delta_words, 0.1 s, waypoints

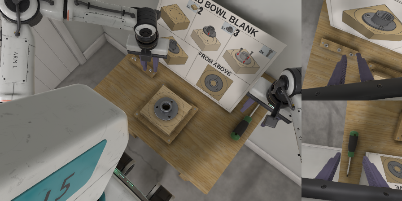R 294 734 208, 0 100 0, -76 0 65, 64. L -40 787 414, 0 100 0, 98 0 -19, 28. Base. Camera 1641, -5 94 34, 100 5 0

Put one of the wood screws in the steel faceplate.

R right 0 tipaway 0 L down 3 tipaway 0 close 3 B500500500
